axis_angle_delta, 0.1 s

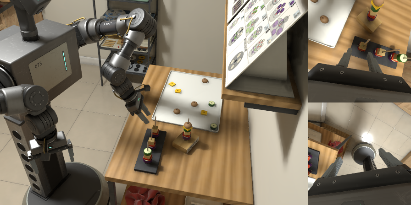R 402 -310 224, 0 0 -100, -57 -82 0, 110. L 507 158 123, 50 21 -84, 39 -92 0, 47. Base. Camera 1005 -741 1053, -35 69 -63, 88 48 3

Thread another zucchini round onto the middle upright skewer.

right position: 0.0 0.0 0.0; rotation: -0.99 0.15 -0.04 0.1
left position: 1.1 5.7 -0.6; rotation: 0.00 0.00 1.00 2.5
base: 0.0 0.0 0.0
